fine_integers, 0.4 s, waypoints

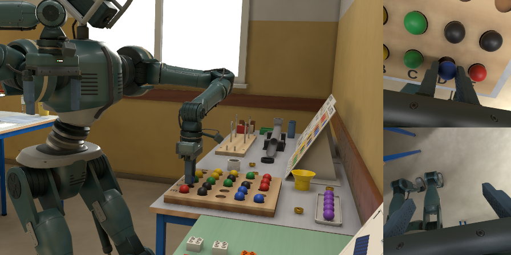R 289 -300 302, 0 0 -100, 0 -100 0, 110. L 375 131 53, 0 0 -100, 34 -94 0, 27. Base. Camera 1101 -888 431, -57 80 -17, 81 59 4
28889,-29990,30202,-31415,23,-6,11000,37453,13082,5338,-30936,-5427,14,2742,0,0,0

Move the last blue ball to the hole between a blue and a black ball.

28895,-30000,30200,-31418,23,-9,11000,44834,12352,8142,-30920,-5430,42,14,-2,1,0
